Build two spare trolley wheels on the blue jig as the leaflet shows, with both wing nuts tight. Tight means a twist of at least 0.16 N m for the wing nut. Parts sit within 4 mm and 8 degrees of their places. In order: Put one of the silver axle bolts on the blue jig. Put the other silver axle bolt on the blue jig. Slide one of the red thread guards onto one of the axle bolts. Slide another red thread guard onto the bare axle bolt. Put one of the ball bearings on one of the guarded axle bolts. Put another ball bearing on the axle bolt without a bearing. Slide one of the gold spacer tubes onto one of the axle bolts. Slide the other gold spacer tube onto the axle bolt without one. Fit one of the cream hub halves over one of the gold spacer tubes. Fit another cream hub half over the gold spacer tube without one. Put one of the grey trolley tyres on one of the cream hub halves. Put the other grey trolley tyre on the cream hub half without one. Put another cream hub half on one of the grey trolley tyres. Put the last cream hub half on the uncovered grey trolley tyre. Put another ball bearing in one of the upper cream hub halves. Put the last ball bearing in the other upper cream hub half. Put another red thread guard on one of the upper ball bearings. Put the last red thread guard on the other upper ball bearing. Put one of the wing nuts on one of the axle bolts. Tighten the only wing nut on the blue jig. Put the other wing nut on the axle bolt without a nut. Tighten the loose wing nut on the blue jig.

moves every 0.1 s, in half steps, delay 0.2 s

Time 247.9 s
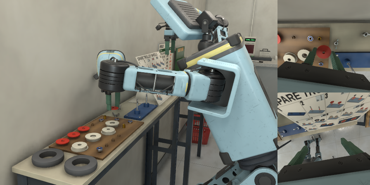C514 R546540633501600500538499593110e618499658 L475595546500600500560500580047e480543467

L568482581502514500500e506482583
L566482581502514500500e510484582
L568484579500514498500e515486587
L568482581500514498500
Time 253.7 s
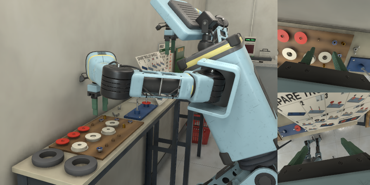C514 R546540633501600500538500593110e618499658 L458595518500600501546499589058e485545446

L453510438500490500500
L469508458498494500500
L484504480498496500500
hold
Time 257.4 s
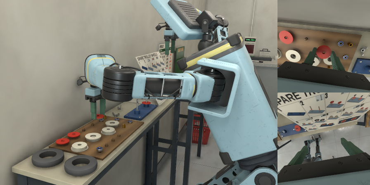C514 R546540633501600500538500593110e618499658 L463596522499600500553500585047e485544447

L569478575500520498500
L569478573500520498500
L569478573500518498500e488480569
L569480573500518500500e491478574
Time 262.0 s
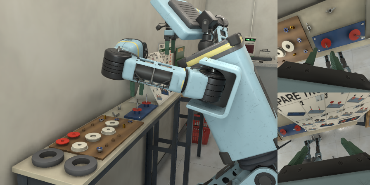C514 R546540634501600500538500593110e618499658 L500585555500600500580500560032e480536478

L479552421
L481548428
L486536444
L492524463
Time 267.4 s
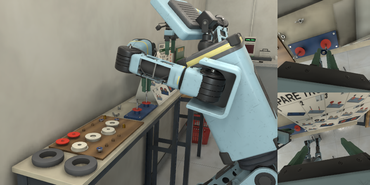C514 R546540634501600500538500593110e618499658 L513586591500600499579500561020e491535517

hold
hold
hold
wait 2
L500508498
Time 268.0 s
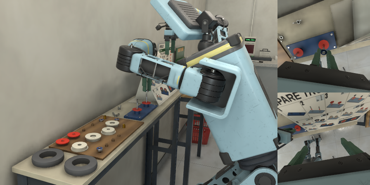C514 R546540634501600500538500593110e618499658 L513586591500600500580500561020e491535517

L502514498
L502516500
L500514500
L500510500
L500504500
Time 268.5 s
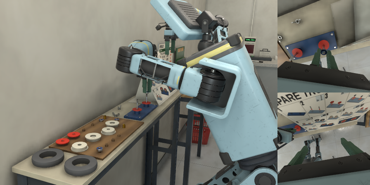C514 R546540633501600500538500593110e618499658 L514588591500600500579500561020e491536517

hold
hold
hold
L500512500
L500526500
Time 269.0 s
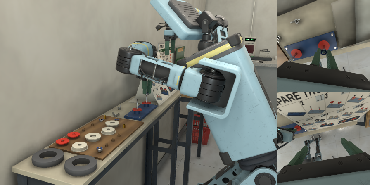C514 R546540634501600500538500593110e618499658 L514589591500600500579500561020e491537517

L500540500
L500544500
L500538500
L500524500500500500515
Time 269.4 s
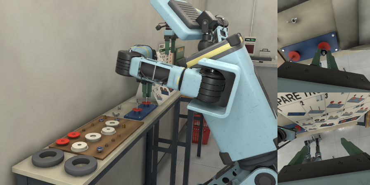C514 R546540633501600500538500593110e618499658 L514597591500600500580500561020e490541518

L500514500500500500512
hold
L500500500
hold
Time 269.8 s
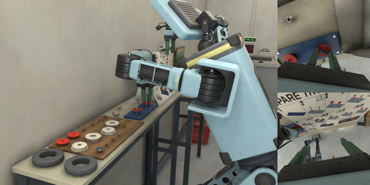C514 R546540633501600500538500593110e618499658 L514600591500600500580500561032e490543518

hold
L500484500
L500464500
L500436500
L497416495
L483424474
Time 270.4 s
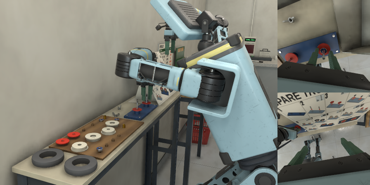C514 R546540634501600500538500593110e618499658 L514595591500600500580500561032e490539517

L465446447
L451478427
L443502415e467498410
L442514413
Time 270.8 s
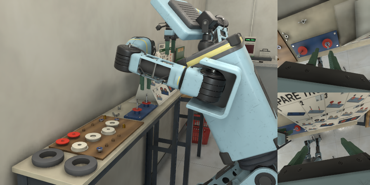C514 R546540634501600500538500593110e618499658 L509581584500600500580500561032e487534507

L444514413
L446522414
L444528413
L445538418
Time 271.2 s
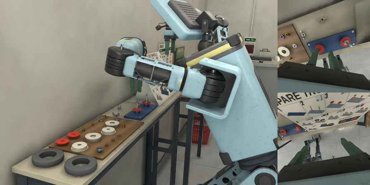C514 R546540634501600500538500593110e618499658 L496584565500600500580500561032e481536487

L446546420
L451550425e502526420
L454550430e506520428
L465538447e506520446
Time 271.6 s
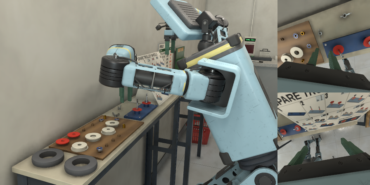C514 R546540633501600500538500593110e618499658 L486591550500600500580500560032e480541473

L477526464e505518462
L489512483e502510480
Le501498494
L500500502
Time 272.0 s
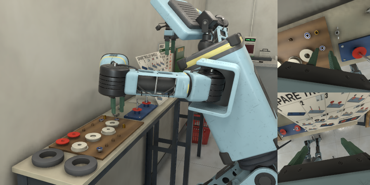C514 R546541633501600500538500593110e618499658 L479599538500600500580500560032e481546460

hold
hold
hold
hold
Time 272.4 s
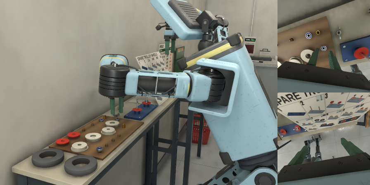C514 R546540633501600500538500593110e618499658 L478600537500600500580500561032e481546460

L500506500
L500516500
L500528500
L500532500
L500528500502500502500
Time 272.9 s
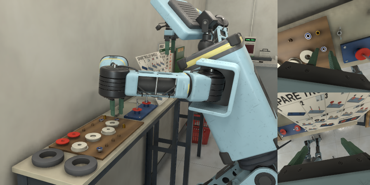C514 R546540634501600500538500593110e618499658 L478603537500600500580500561032e481547460

L500520500
L500510500500500500500
L500504500
hold
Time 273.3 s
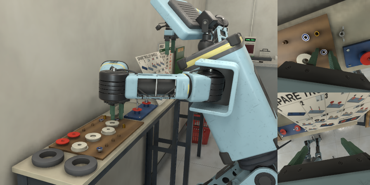C514 R546540633501600500538500593110e618499658 L478607537499600500580500561032e481550460

L500500500500500500468
hold
hold
hold
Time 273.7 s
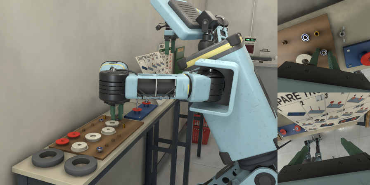C514 R546540633501600500538500593110e618499658 L478607537500600500580500561021e481550460

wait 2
L503484503
L508466508
L527452527
L545444547
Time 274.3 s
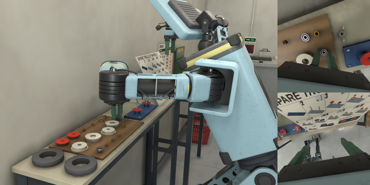C514 R546540633501600500538500593110e618499658 L478606538500600500580500561021e481549460

L558442560e495460567
L563444566
L565452568
L561460565
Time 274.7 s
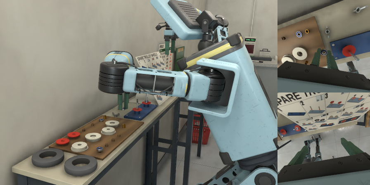C514 R546540634501600500538499593110e618499658 L488594548499600500580501561021e480541473

L548476550
L534488532
L517496516
hold
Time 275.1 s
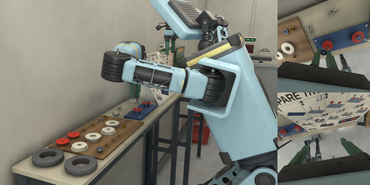C514 R546540634501600500538500593110e618499658 L500586560499600500580501561021e481537486

hold
hold
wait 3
L500506500
L500512500
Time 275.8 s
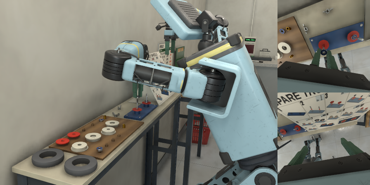C514 R546540634501600500538500593110e618499658 L501586561499600500580500561021e481537487

L500516500
L500516500
L500510500
hold
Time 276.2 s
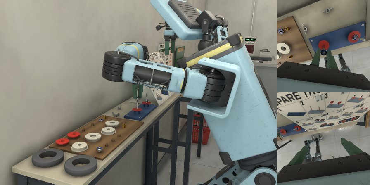C514 R546540634501600500538500593110e618499658 L501589561499600500580500561021e481539487

hold
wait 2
L500512500
L500526500
L500540500e498512500
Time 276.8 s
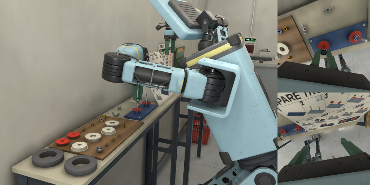C514 R546540633501600500538500593110e618499658 L501590561499600500580500561021e480539487

L500544500e498514500
L500536500
L500526500500500500515
L500512500500500500511
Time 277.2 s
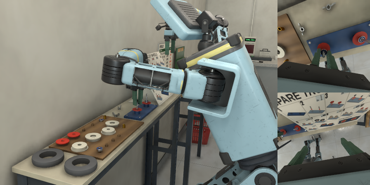C514 R546540634501600500538500593110e618499658 L501598561499600500580501561021e480543487

L500504500
hold
hold
hold
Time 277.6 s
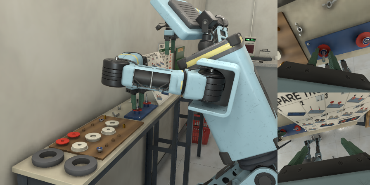C514 R546540633501600500538500593110e618499658 L501600561499600500580500560032e480544487

L500482500
L500460500
L500432498
L498416491
L488436462
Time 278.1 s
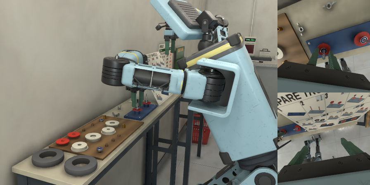C514 R546540634501600500538500593110e618499658 L501596561499600500580500561032e480542487

L479478430500500498490
L472514407e498512401
L469534401500500500500e504520394
L469540401e512526394
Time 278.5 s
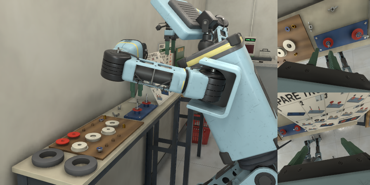C514 R546540634501600500538500593110e618499658 L498585551500600500580500561024e480538473

L471540401
L471538403
L472540407
L478530427
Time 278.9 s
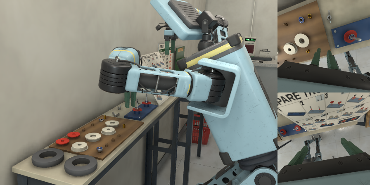C514 R546540634501600500538500593110e618499658 L492592532500600501580500561022e482542455

L486518452
L493508478
hold
hold
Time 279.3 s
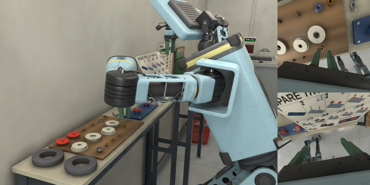C514 R546540633501600500538500593110e618499658 L488598517500600501580500560022e488547439

hold
L500500500
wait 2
L500508500
L500518500
L500528500e500504500
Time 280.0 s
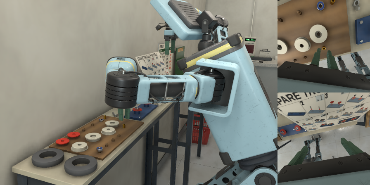C514 R546540633501600500538500593110e618499658 L487599516500600500580500561022e489548438

L500532502
L500528502
L500522500
L500512500
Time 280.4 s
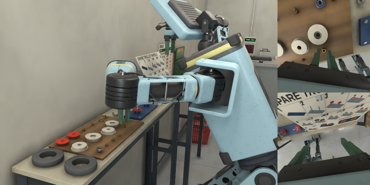C514 R546540633501600500538500593110e618499658 L487605516500600500580500560022e488550439

L500504500
hold
L500500500500500500478
hold
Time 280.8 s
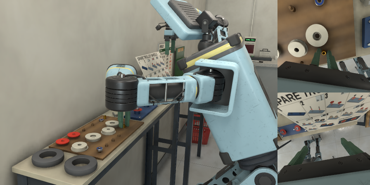C514 R546540633501600500538500593110e618499658 L487607516500600500580500561022e488550438

hold
hold
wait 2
L502484502
L504468509
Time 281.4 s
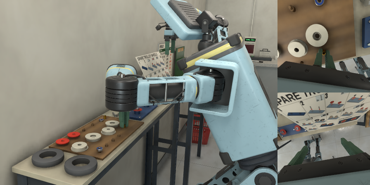C514 R546540633501600500538500593110e618499658 L487607516500600500580500561011e488550438

L512456536
L522454565
L530458587e467470591
L532462593e471470600
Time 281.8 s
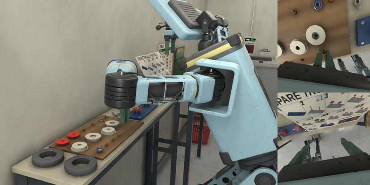C514 R546540633501600500538499593110e618499658 L489601519500600501580500561011e487548442

L534466596e477472599
L534466596
L534466596
L534470596
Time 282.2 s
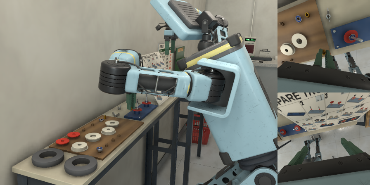C514 R546540633501600500538499593110e618499658 L496592541500600500580500561011e480540468

L533476598
L535482600e515478604
L535488600
L535490598
